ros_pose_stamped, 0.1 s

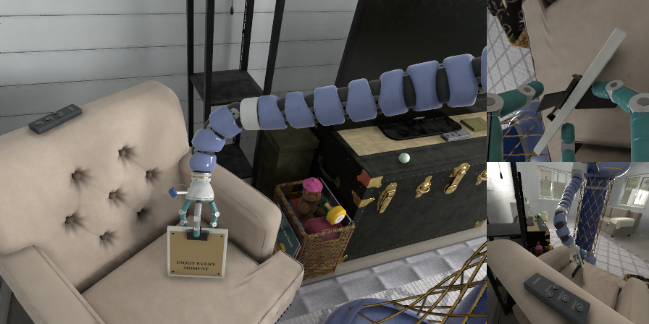R 752 127 332, -27 54 -80, 35 -71 -61, 65, tips 0 -41 147, 35 20 147, -35 20 146. Camera 384 730 1202, 29 -71 -64, -89 -44 9
pose: {position: {x: 0.7517, y: 0.1275, z: 0.3323}, orientation: {x: -0.922, y: -0.217, z: 0.073, w: 0.312}}
gripper: {position: 0.0650}
thumb: {thumb_x: 0.0000, thumb_y: -0.0407, thumb_z: 0.1467}
index: {index_x: 0.0349, index_y: 0.0204, index_z: 0.1468}
middle: {middle_x: -0.0349, middle_y: 0.0204, middle_z: 0.1465}

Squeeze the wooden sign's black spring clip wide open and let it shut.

pose: {position: {x: 0.7524, y: 0.1274, z: 0.3351}, orientation: {x: -0.920, y: -0.216, z: 0.076, w: 0.319}}
gripper: {position: 0.0652}
thumb: {thumb_x: 0.0000, thumb_y: -0.0403, thumb_z: 0.1468}
index: {index_x: 0.0356, index_y: 0.0203, index_z: 0.1468}
middle: {middle_x: -0.0350, middle_y: 0.0204, middle_z: 0.1465}
